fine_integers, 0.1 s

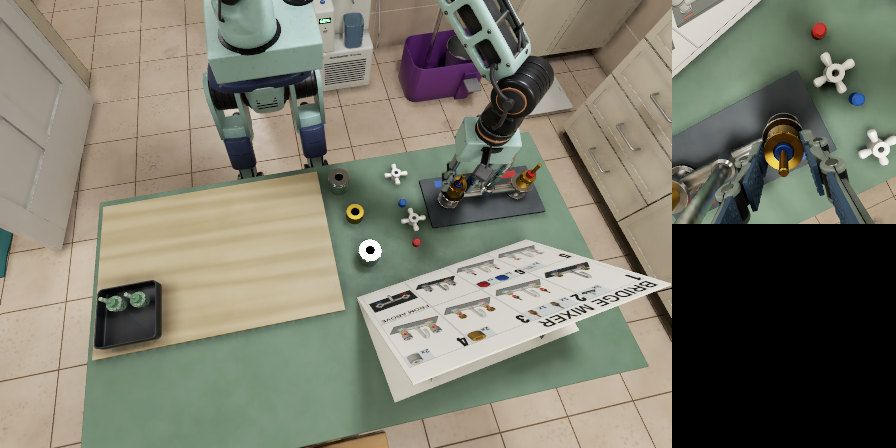R 479 396 969, 0 0 -100, -26 -96 0, 39. Base. Camera 804 48 1639, -39 8 -92, 20 98 1
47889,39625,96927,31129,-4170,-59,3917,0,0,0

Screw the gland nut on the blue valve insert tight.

48030,39631,96927,29064,-12115,16,2742,1,18,0
